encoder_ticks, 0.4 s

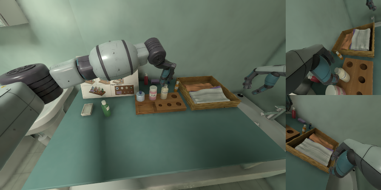R joints -19 80 60 107 81 -61 9, 616 -638 188, 5 0 -100, 100 0 5, 26, tips 22 35 153, 30 81 154, 6 82 155. L joints 116 17 -82 95 61 -63 37, 766 -206 166, 6 -4 -100, -71 70 -7, 48, tips 21 -24 154, 30 -94 155, 6 -92 155. Torso joints 371. Base. Head -6 41. Camera 239 -8 528, 75 -7 -66, -10 -100 0
1837,2959,2730,3264,2966,1350,2153,26,22,35,153,30,81,154,6,82,155,3366,2242,1117,3125,2739,1334,2465,48,21,-24,154,30,-94,155,6,-92,155,371,0,0,2048,1983,2519

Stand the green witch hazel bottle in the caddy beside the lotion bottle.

1837,2958,2731,3265,2965,1349,2154,27,21,34,153,30,81,154,6,82,155,3385,2285,1117,3194,2711,1276,2577,48,22,-24,154,30,-93,155,6,-92,155,371,0,0,2048,1983,2519
